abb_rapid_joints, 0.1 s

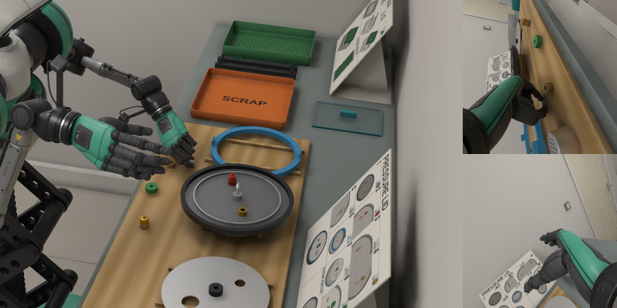R joints 32 45 22 133 33 -80 91, 500 -366 433, 86 42 -28, 48 -85 20, 96, tips 15 -12 123, 21 106 124, 4 106 125, -13 107 122, -28 104 102. L joints -1 55 -12 132 45 -47 -48, 451 193 25, 63 17 -76, -25 97 1, 5, tips 15 -33 123, 16 -61 124, 6 -44 68, -10 -40 61, -21 -40 55. Torso joints 256. Base. Camera 781 -1453 1149, -11 83 -55, 98 17 6
T_ROB_R: MoveAbsJ [32.3,44.9,22.0,132.8,32.7,-80.4,90.7], vmax, fine, tool0;
T_ROB_R: g_MoveTo 96.0;
T_ROB_R: Set_thumb [15.0,-12.0,123.1];
T_ROB_R: Set_index [21.1,105.7,124.2];
T_ROB_R: Set_middle [3.9,106.2,125.3];
T_ROB_R: Set_ring [-12.5,106.7,121.6];
T_ROB_R: Set_little [-28.1,104.4,102.2];
T_ROB_L: MoveAbsJ [-1.1,54.5,-11.6,131.8,45.2,-47.4,-48.0], vmax, fine, tool0;
T_ROB_L: g_MoveTo 4.9;
T_ROB_L: Set_thumb [15.4,-32.7,123.0];
T_ROB_L: Set_index [15.9,-61.5,124.3];
T_ROB_L: Set_middle [6.3,-43.7,68.3];
T_ROB_L: Set_ring [-9.9,-40.3,61.1];
T_ROB_L: Set_little [-20.9,-39.7,55.2];
Set_torso [255.6];
Set_base [0.0,0.0,0.0];

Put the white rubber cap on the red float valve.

T_ROB_R: MoveAbsJ [32.4,44.9,21.9,132.7,32.7,-80.4,90.7], vmax, fine, tool0;
T_ROB_L: MoveAbsJ [-1.0,54.5,-11.7,131.6,45.2,-47.5,-48.1], vmax, fine, tool0;
T_ROB_L: Set_thumb [15.4,-33.7,123.0];
T_ROB_L: Set_index [16.0,-62.3,124.8];
T_ROB_L: Set_middle [6.3,-43.7,67.3];
T_ROB_L: Set_ring [-9.9,-41.3,59.1];
T_ROB_L: Set_little [-20.9,-40.7,54.2];
